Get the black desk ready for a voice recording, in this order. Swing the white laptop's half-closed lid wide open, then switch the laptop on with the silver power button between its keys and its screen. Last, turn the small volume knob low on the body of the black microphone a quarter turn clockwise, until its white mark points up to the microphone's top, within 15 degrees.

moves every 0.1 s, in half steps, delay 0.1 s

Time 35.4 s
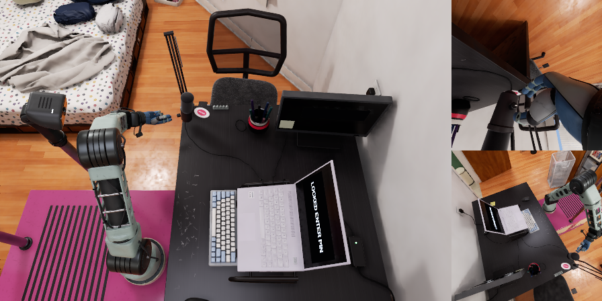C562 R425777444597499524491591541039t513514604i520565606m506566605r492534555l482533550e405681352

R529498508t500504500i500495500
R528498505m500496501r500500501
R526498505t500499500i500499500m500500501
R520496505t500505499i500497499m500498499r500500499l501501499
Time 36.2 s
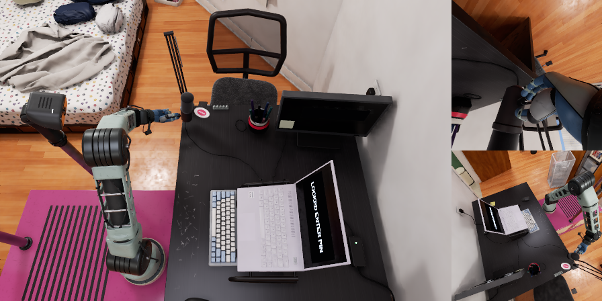C562 R434777446597499524491591541024t513522604i520558605m505559605r492534555l482533550e408681352

Rt500503500i500499500m500498500r500500499l500501500
Rt499494502i500503501m500502501r500500501l500500501
Rr500500501
Rr500500501
Rt500501500i500498500m500498500
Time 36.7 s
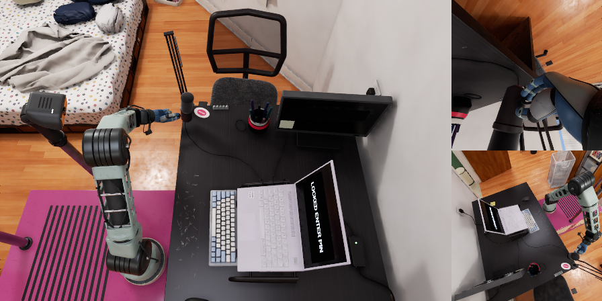C562 R434777446597499524491591541024t513522604i520558605m506558605r492534555l482533550e408681352

R501500499t500506499i500498500
R501502499t500505500i500497500m500497500
R501500499t500505500i500496500m500495500
Ri500496500
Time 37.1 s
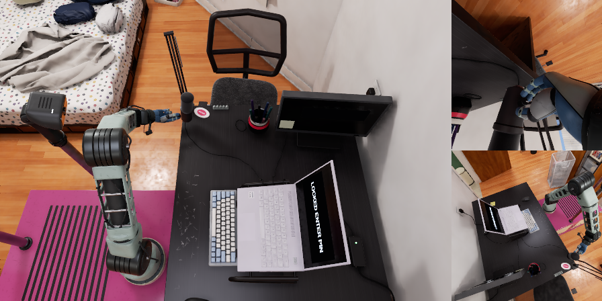C562 R435777446597499524491591541019t513525604i520556605m505556605r492534555l482533550e408681353

Rt500504500i500495500m500495500
Rt500504500i500495500m500495500
Rt500504500i500495500m500499500
Rt500503499i500499499m500498499
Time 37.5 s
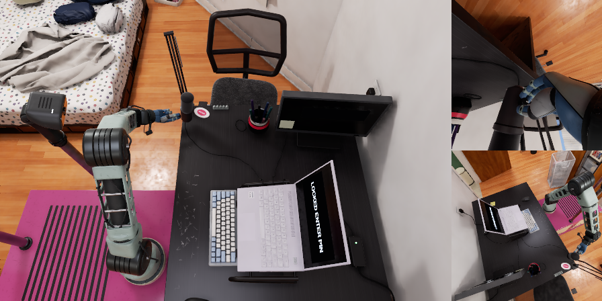C562 R435777446597499524491591541012t513528605i520552606m506552606r492534555l482533550e408681353

Rt501508497i499497498m499496498r500500499l501500499
Rt501514495i499494498m499493497r500500497l501500498
Rt501514495i499493498m499492497
Ri499492498l501500498
Rt501514495r500500498l500500498
Rr500500498
Rr500500498l500500498
hold
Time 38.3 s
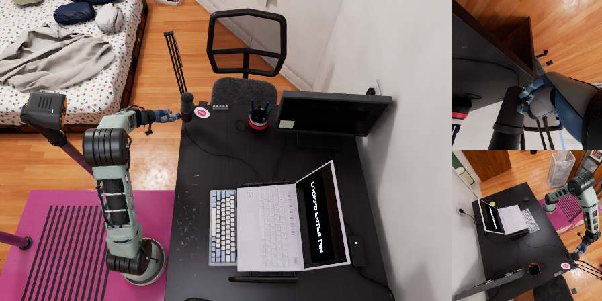C562 R435777446597499524491591541008t513529604i520551605m504550605r492533551l482533546e408681353

R499498499501500501500r500500498l500501498
R499500499506500503500
R500500497511500502500
R500498497517500505500r500501498l500501499
R499498499524500506500
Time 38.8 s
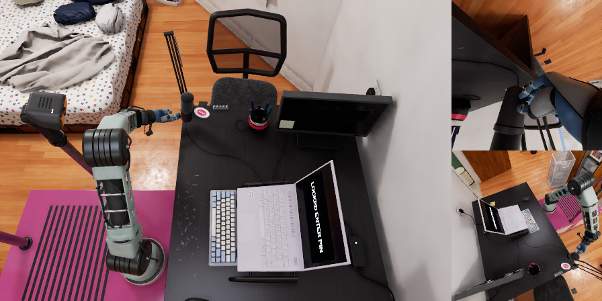C562 R435777446597499524489589545008t512529604i520550605m504550605r492533549l482534544e408681352

R499498499530500506500
R500500497534500507500
R500498497536500509500
R499498499537500510500t503514495r500501499l500500499
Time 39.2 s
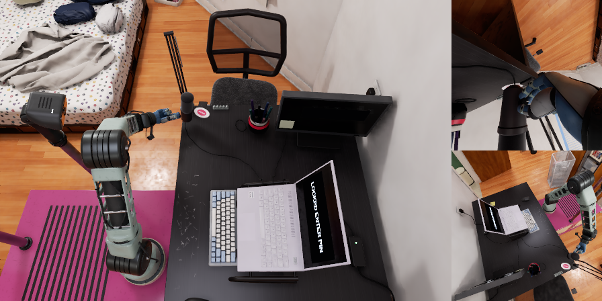C562 R435777446597499524485577562008t511529604i520550605m504550605r492534548l482535543e408680350

R499498499537500510500
R497498497537500510500
R497498497537500510500
R499496499537500510500
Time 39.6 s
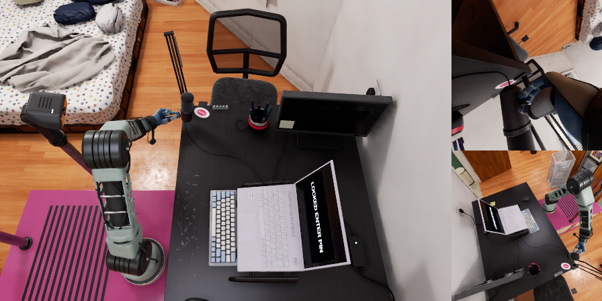C562 R435777446597500524480556581008t512530604i521550605m504550605r492535547l482535543e409680350

R499498499537500507500
R499498499537500507500i498492497r499501500
R499498499537500510500e501510517
R499498499537500510500
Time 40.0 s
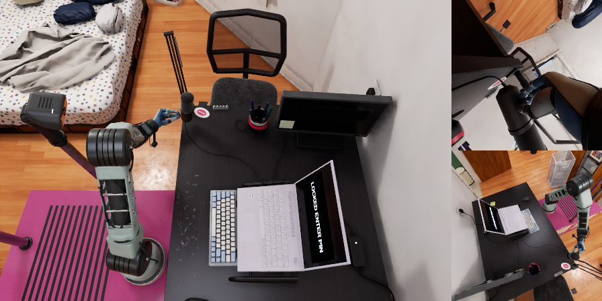C562 R435777446597500524477530593008t512530604i521551605m504550605r492535547l482535543e411682353

R499498499536500509500
R499498499536500509500
R499498499538502509500
R499498499538502509500
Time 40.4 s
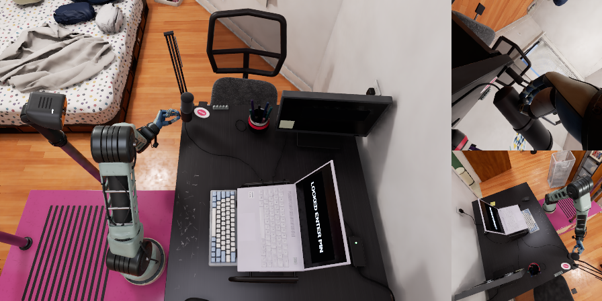C562 R435777446597501524476502597008t513530604i521551605m504550605r491536547l481535542e412685357

R497498497536500509500
R497496497536500509500
R499496499531500508500
R496498499527500506500
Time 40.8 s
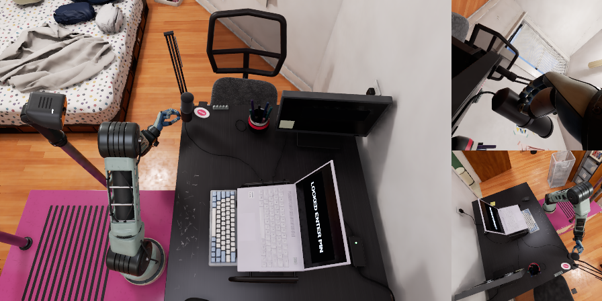C562 R435778446597501524477473594008t513530604i521551605m504549605r491536547l481535542e414689363

R496496499521500504500t501511496m501496498
R497496500514500502500t500509497i498493497
R497498500509500503500t500511496i498492497
Rt500513496
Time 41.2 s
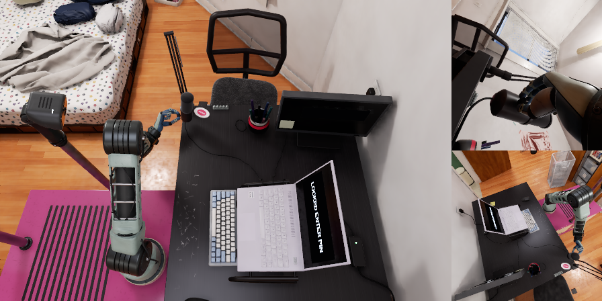C562 R435777446597501524478458588008t514529604i521550605m505549605r491536547l481535542e415692367

Rt500514495m500495498
Rt501515495i498492497
Rt500511496i498494498m500496498
Rt500504499i499498499m500499499
Rt500499500i500501500m500501500
Rt500498500i500502500m500502500
Rt500497500i500503500m500504500
Rt500496500i500504500m500504500
Rt500490500i500509500m500510500r500499504l500499503
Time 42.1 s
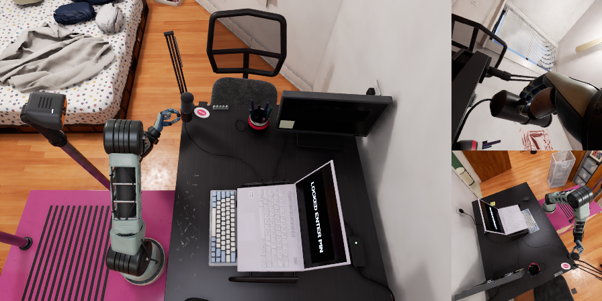C562 R434778446597501524479457587013t513526604i520553605m505552605r491536547l481535542e415693368

Rt500492500r500499503
Rr500498506l501499505
Rr500500503l501499502
Rt500497500i500503500m500503500r500500503l500500501
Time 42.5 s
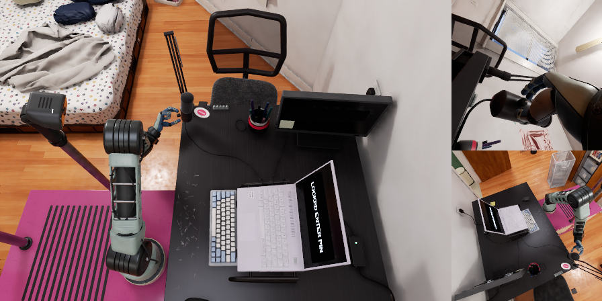C562 R434778446597501524479457588031t513518604i520561605m505561605r491535550l481534546e415693368

R493498496t500496500m500503500r500500502l500500501
R487498493t500496500i500503500m500503500
R480498492t500494500i499505500m500505500r500500502
R474498492t500496500i499504500l500500501
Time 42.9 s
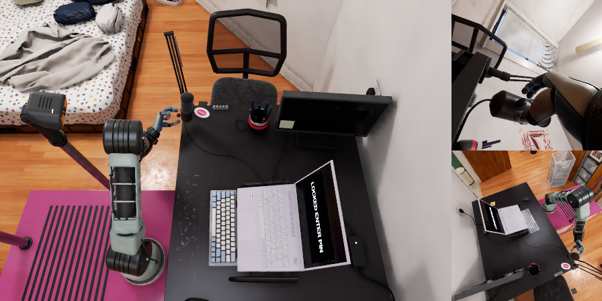C562 R433778445597501524479457588037t513515604i520564605m505564605r491534554l482533548e414693368

R469498492t500492500i500508500m500508500r500500501l500500501
R464498491t500497500i500503500m500503500l500500501
R461494488496500499500t500490500i500509500m500509500l501500501
R461490488491500497500t500497500i500503500m500503500
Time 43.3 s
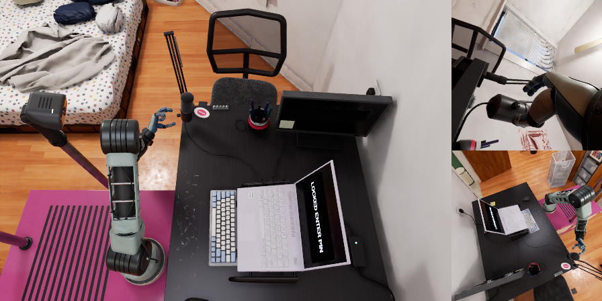C562 R427778444597501524479457588051t513508605i520571605m505571605r491534555l481533549e411693368

R459488488490500496500t500490500i500510500m500510500
R463490490489502498500t500497500i500503500m500503500l500500501
R467490491489500498500t500489500i500511500m500511500
R473490491491500497500t500496500i500504500m500504500
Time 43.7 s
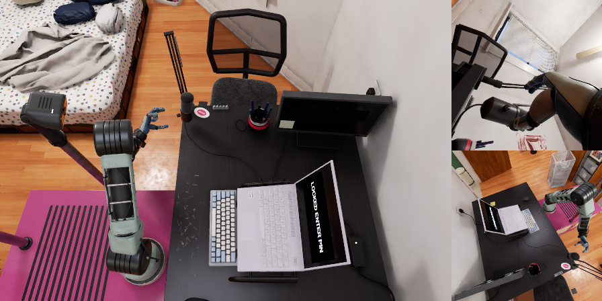C562 R419776442597501524478464591067t513500605i520579605m505579605r491534555l482533549e407690365

R480494492493500496500t500491499i500508499m500510500
R487496496494500497500i500504499
hold
hold
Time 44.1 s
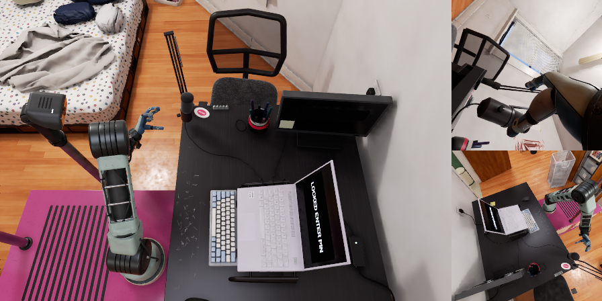C562 R414775441597500524477470593081t512491604i520586605m505588606r491534555l482533550e405689364

hold
R499498499
hold
hold
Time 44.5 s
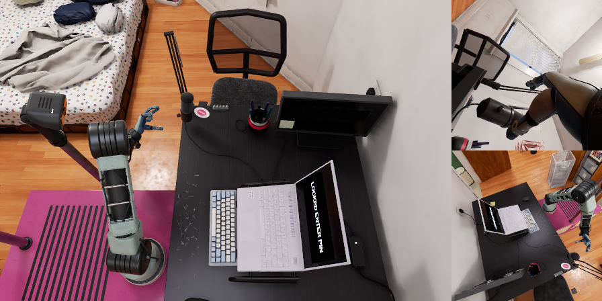C562 R414775441597500524477470593081t512490603i520588605m505590605r491534555l482533550e405689363

hold
hold
hold
hold
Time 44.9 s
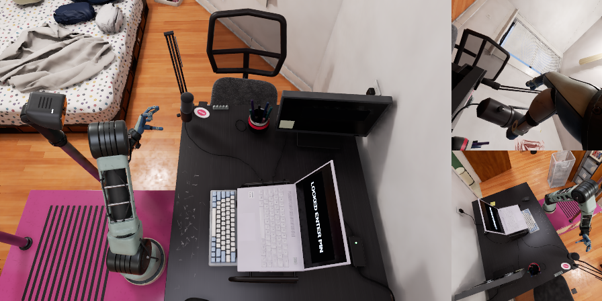C562 R414775441597500524477470593081t512490603i520588605m505590605r491534555l482533550e405689363

done
